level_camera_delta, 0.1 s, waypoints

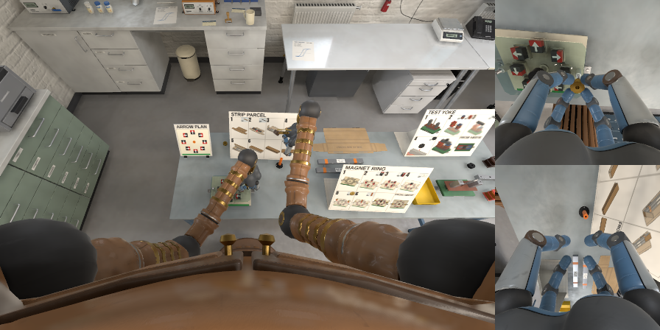R 236 870 527, -1 100 0, 71 0 71, 46, tips 0 -32 179, 32 0 179, 0 33 179, -32 0 179. L 0 1001 392, 0 100 0, 65 0 76, 25, tips 0 22 178, 22 0 178, 0 -23 178, -23 0 178. Base. Head 0 63. Camera 1106, 0 89 45, 100 0 0

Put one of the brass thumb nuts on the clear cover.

R499500500502500500500i500500500m500500499r500500500 L504502498500500500485t500493496i489500494m500511494r511500494 B500500499 E497500
